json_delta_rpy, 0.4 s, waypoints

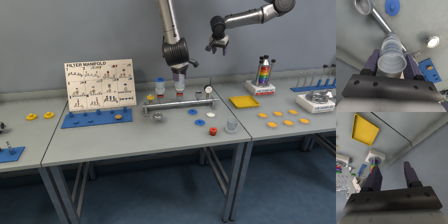R -10 -209 344, 9 -41 -91, 98 21 0, 53. L 101 12 215, -1 0 -100, -10 100 0, 56. Base. Camera -734 921 732, 61 -59 -52, -70 -71 -1

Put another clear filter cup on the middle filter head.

{"left": {"position": {"x": -0.1, "y": 0.3, "z": -4.0}, "grip": 0.49}}
